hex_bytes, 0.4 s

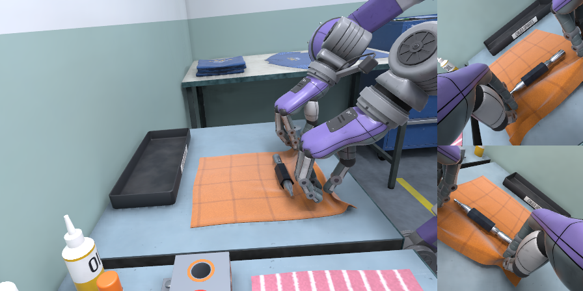R 141 259 546, 1 100 -5, -99 0 -13, 0, tips 12 36 123, 17 47 124, 4 47 124, -13 47 122. L 144 263 389, 0 100 5, 99 1 -15, 1, tips 14 -39 122, 21 -54 125, 4 -56 125, -12 -59 122. Base. Camera 1096, -4 41 91, 100 9 0

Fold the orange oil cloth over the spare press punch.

800800800800800800FFF80080080080080080080080080080080080081485387287D7CF7AF9A47F985D8067FD7927FD7FF7A37FC7FF790800800800800
